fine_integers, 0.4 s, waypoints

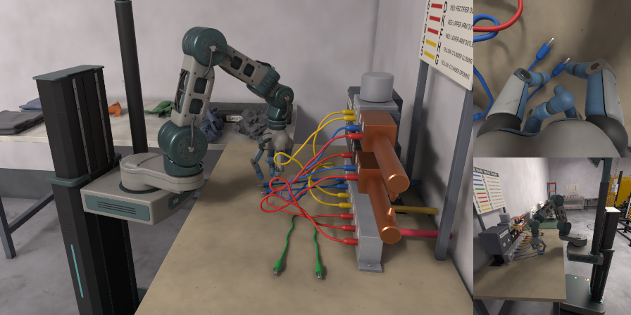R 420 208 43, -3 -2 -100, -54 84 0, 17, tips 0 -18 158, 45 0 158, 0 18 157, 23 0 98. Base. Camera 758 -962 601, -35 86 -38, 93 36 -2
41975,20780,4337,8699,-29830,129,1723,0,-1819,15763,4530,0,15775,0,1804,15737,2343,0,9822,0,0,0

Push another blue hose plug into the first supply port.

41843,20395,2563,9511,-29642,186,1724,0,-1811,15765,4542,0,15768,0,1791,15740,2348,0,9903,-11,0,-2
